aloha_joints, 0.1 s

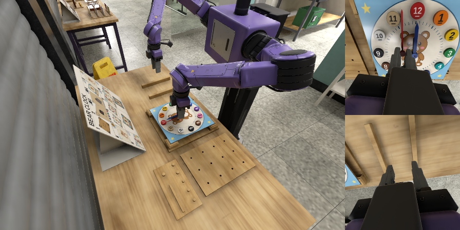R joints 130 27 48 109 99 74 -149, 459 -107 134, 0 0 -100, 17 -99 0, 40. L joints 125 57 46 119 -57 -82 75, 439 244 86, 0 1 -100, -3 -100 -1, 12. Torso joints 730. Base. Camera 636 738 646, -21 -65 -73, -95 32 -2
[2.179, 0.990, 0.794, 2.078, -0.995, -1.433, 1.312, 0.13, 2.271, 0.479, 0.842, 1.902, 1.735, 1.288, -2.605, 0.43, 0.730, 0.000, 0.000, 0.000]

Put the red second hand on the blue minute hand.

[2.152, 0.916, 0.812, 2.115, -1.015, -1.375, 1.390, 0.08, 2.270, 0.477, 0.842, 1.901, 1.735, 1.287, -2.603, 0.43, 0.730, 0.000, 0.000, 0.000]
